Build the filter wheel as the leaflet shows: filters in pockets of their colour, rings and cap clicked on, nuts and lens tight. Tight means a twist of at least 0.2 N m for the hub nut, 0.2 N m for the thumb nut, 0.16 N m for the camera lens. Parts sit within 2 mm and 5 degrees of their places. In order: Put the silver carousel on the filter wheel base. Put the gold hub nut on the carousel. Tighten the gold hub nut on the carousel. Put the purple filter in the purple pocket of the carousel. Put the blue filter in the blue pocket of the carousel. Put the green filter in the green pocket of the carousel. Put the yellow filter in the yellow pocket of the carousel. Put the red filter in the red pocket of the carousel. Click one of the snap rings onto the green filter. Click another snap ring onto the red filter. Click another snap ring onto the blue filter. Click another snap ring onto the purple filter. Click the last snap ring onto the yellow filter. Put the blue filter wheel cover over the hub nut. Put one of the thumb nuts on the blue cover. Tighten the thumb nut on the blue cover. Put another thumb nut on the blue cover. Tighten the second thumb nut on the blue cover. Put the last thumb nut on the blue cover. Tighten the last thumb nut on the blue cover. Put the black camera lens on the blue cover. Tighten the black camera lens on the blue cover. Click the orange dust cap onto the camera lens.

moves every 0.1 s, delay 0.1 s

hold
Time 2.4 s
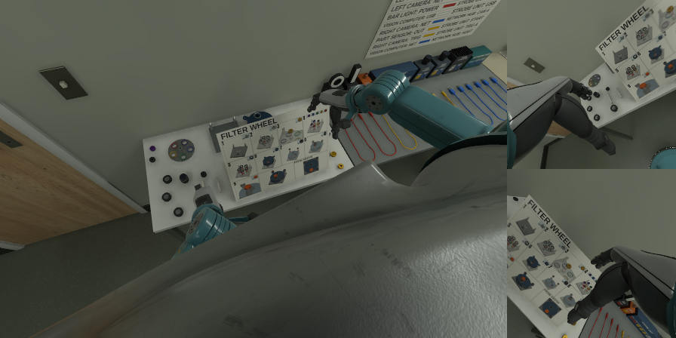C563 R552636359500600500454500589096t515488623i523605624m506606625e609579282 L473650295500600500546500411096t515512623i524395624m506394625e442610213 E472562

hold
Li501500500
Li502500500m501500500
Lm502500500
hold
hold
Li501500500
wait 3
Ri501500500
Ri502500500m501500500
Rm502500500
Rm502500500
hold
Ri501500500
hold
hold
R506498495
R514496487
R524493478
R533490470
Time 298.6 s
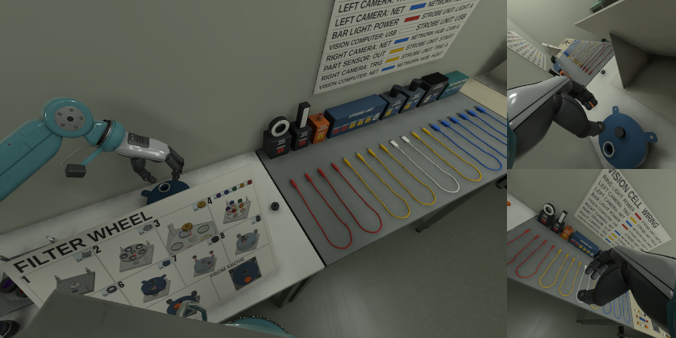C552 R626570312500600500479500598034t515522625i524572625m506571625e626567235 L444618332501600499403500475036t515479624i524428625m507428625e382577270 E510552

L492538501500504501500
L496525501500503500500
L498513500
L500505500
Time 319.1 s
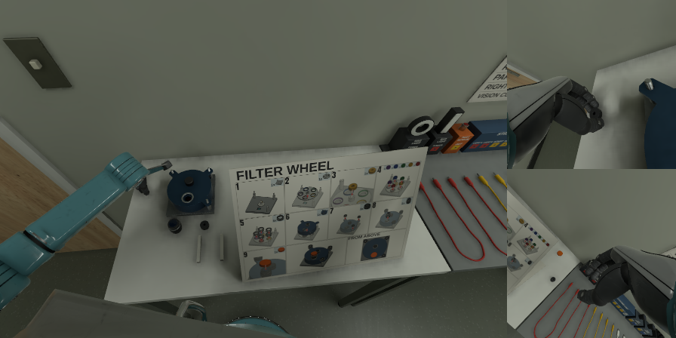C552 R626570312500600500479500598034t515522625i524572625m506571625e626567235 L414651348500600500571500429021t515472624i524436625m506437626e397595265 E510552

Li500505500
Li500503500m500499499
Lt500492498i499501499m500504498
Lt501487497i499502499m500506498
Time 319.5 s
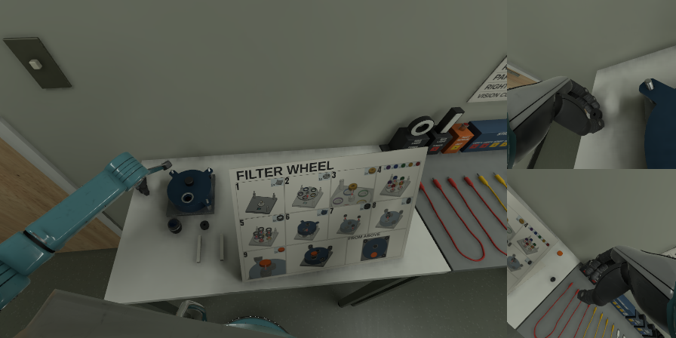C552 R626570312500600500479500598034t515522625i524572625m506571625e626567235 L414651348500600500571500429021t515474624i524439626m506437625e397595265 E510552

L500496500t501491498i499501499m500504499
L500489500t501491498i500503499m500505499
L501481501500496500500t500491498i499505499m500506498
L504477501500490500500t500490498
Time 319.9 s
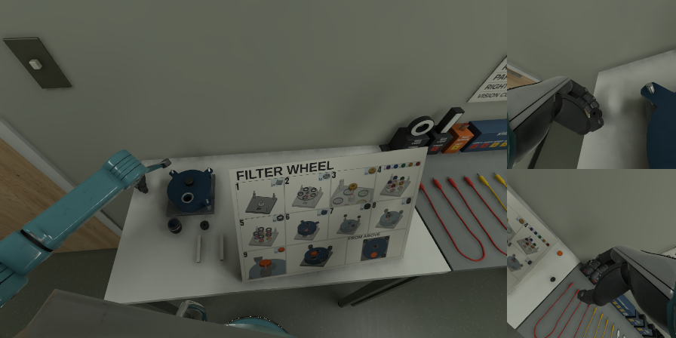C552 R626570312500600500479500598034t515522625i524572625m506571625e626567235 L414648348500600500571500430018t516471624i524438625m506438625e396595266 E510552

L513476504500482500500t500489498
L523478508500475500500t500488497i499505498m499507497
L534477512500473500500t501487496i499506498
L541474514499476500500t501485496i499507498m499508497e548500540
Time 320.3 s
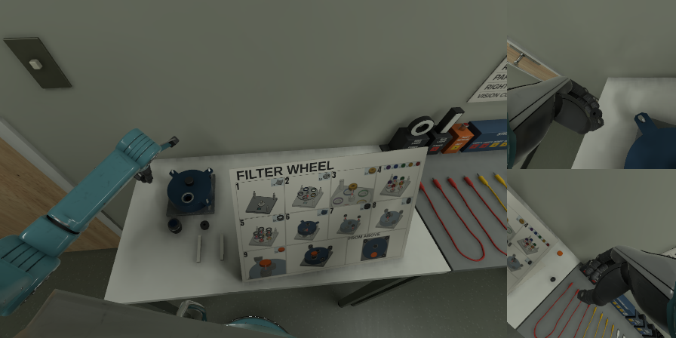C552 R626570312500600500480500598034t515522625i524572625m506571625e626567235 L421638350500600501588500453017t516471624i523438625m506438625e404597272 E510552

L541474514499484501500e544495535
L536479513500492501500e553504518
L525489508t500486496e549510504
L512503502e529508496
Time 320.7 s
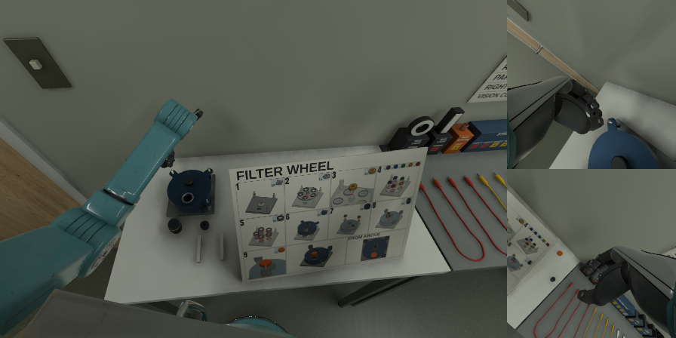C552 R627570312500600500480500598034t515522625i524572625m506571625e626567235 L437629356500600500596500472017t516470624i523438625m506439625e425598285 E510552

L502509500e511505495
hold
L500502500
hold
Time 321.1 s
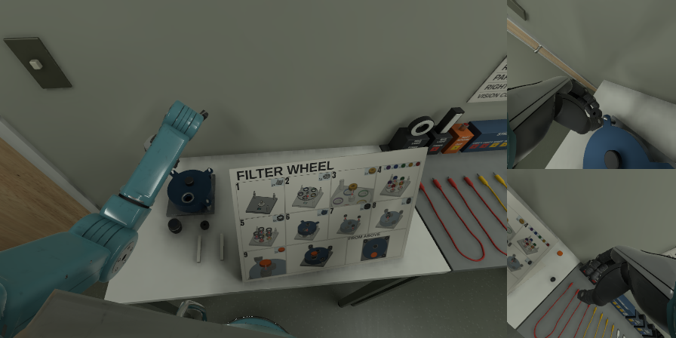C552 R627570312500600500479500598034t515522625i524572625m506571625e626567235 L438631356500600500596500472017t516470624i523438625m506439625e433600284 E510552

hold
L500501500
L500503500
L500504500
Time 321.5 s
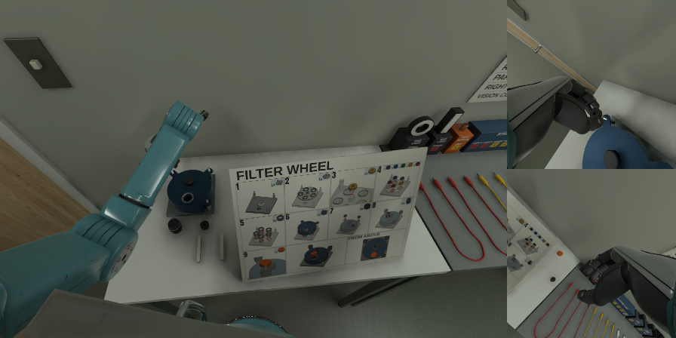C552 R627570312500600500479500598034t515522625i524572625m506571625e626567235 L438631356500600500596500472017t516470624i523438625m506439625e433600284 E510552

L500505500
L500505500
L500505500
L500505501
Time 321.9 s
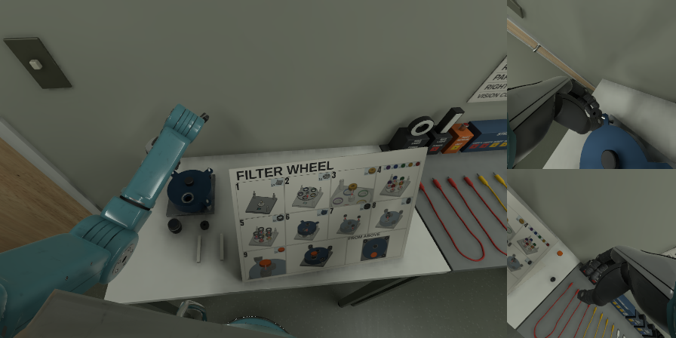C552 R626570312500600500479500598034t515522625i524572625m506571625e626567235 L438633356500600500596500472017t516470624i523438625m506439625e433601283 E510552

L500505500
L500505500
L500505500
L500505500
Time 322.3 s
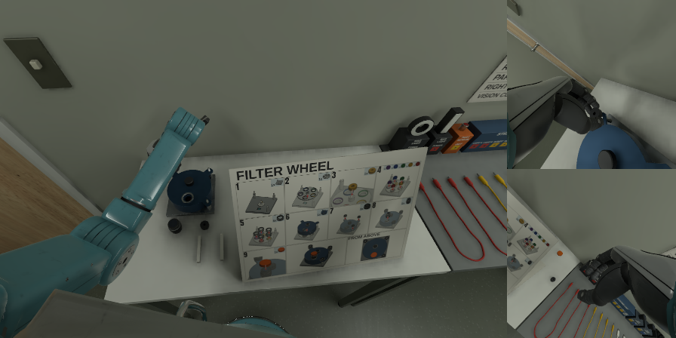C552 R626570312500600500479500598034t515522625i524572625m506571625e626567235 L438635356500600500596500472017t516470624i523438625m506439625e434601283 E510552

L500505500t499486496
L500505500
L501504500
L501503500
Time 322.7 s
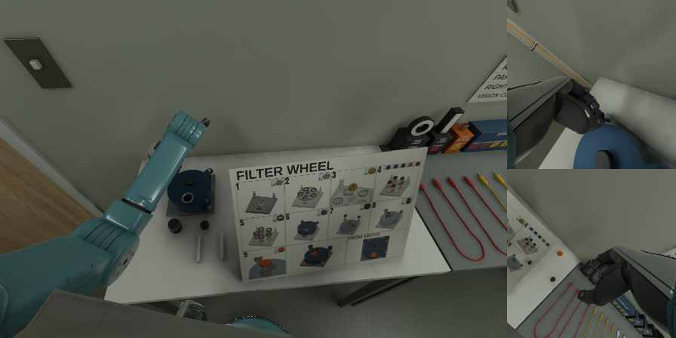C552 R627570312500600500479500598034t515522625i524572625m506571625e626567235 L438637356500600500596500472017t515470624i523438625m506438625e434601282 E510552

hold
hold
L500501500499514499500m500509496
L500500500499529499500
L500500500500542500500
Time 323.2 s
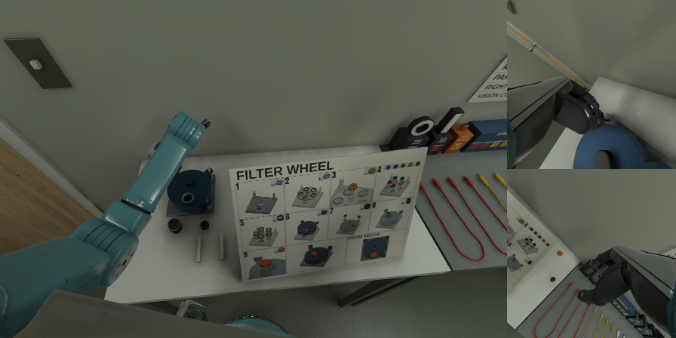C552 R626570312500600500480500598034t515522625i524572625m506571625e626567235 L438638356500600500594500465017t515470624i523438625m506438625e432602281 E510552

L500501500500551500500e450499477
L500501500500555499500
L500501500500555499500
L501500500500555499500
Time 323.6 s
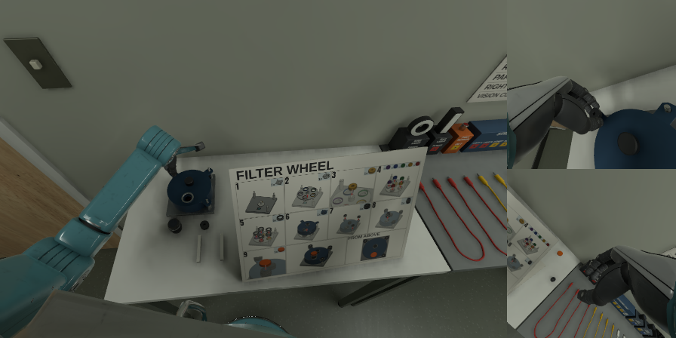C552 R626570312500600500479500598034t515522625i524572625m506571625e626567235 L438638356500600499549500413017t515470624i523439625m506439625e413601273 E510552

L501500500500555499500
L500501500500554499500
L500501500500552499500
L500501500499550499500e482470519
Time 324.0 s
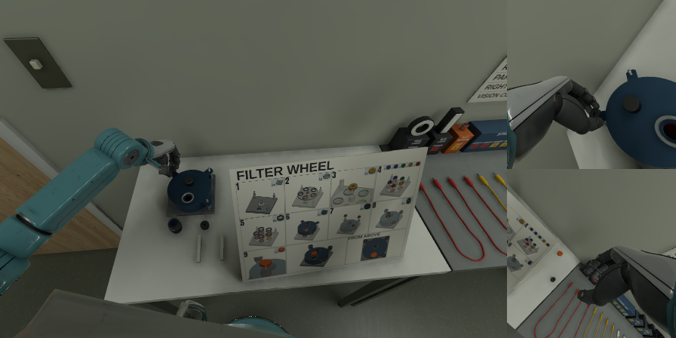C552 R627570312500600500479500598034t515522625i524572625m506571625e626567235 L438638356499600500471499404017t515471624i523439625m506439625e394591271 E510552

L499501500499548499500
L499501500500549499500
L500501500500551499500
L500500501500553500500
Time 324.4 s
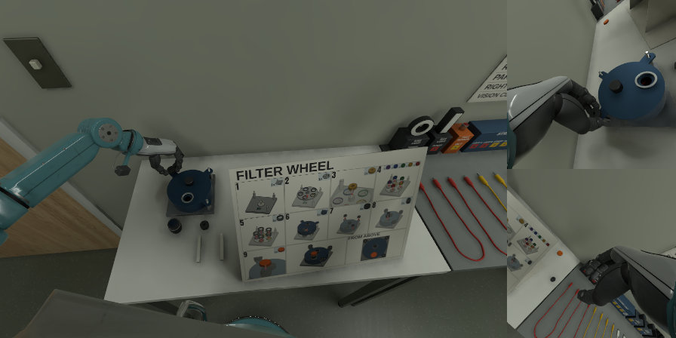C552 R626570312500600500479500598034t515522625i524572625m506571625e626567235 L438638356499600500415499448017t515471624i523439625m506439625e391581280 E510552

L500500501500554500500
L500500500500543500500
L501499500499522500500
hold
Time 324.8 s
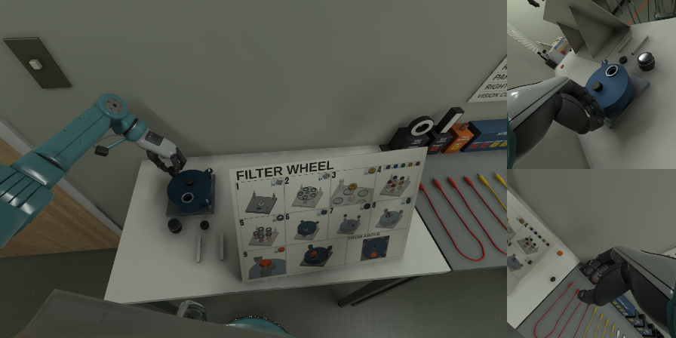C552 R626570312500600500480500598034t515522625i524572625m506571625e626567235 L438638356501600501402500517017t516471624i524439625m506439625e404578295 E510552

hold
hold
L500500501500498501500t499493498i500503499m500504499
L500499501500496500500t500499500i500500501m500501500
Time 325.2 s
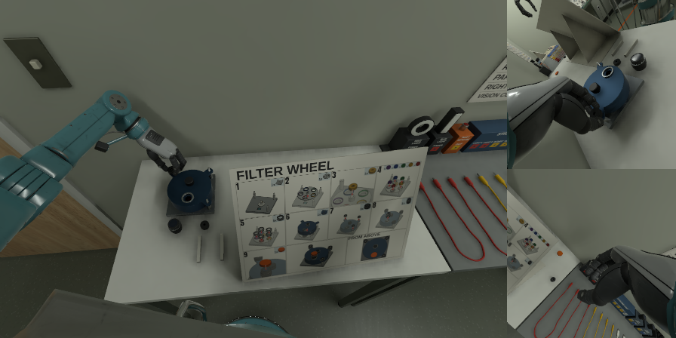C552 R627570312500600500480500598034t515522625i524572625m506571625e626567235 L438638356500600500403500523017t516471624i524439625m506439625e406577297 E510552

L500499501500489500500t500501500i500499500m500499500
L500500500500479500500t500502500i499498500m500498500
L499501500500464500500i500498499m500498499
L499501500500452500500t500502500i500497500m500497500
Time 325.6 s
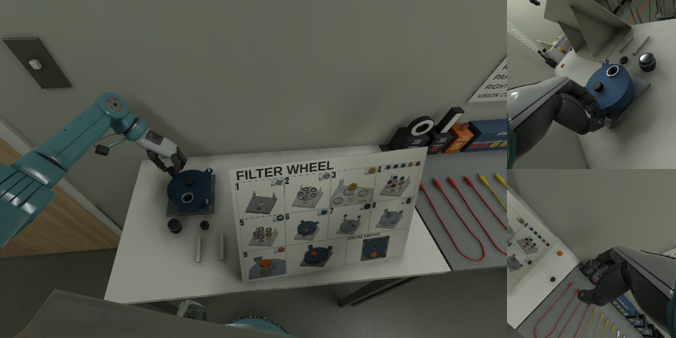C552 R626570312500600500479500598034t515522625i524572625m506571625e626567235 L438637356500600500400500506021t516473625i524437626m506438625e402579293 E510552

L500500499500449500500t500503500i500497500m500497500
L501500498500451500500t500502500i500497500e483512465
L501500499500452499500t500500499m500497500
L500500500501452499500t500499500e502518476
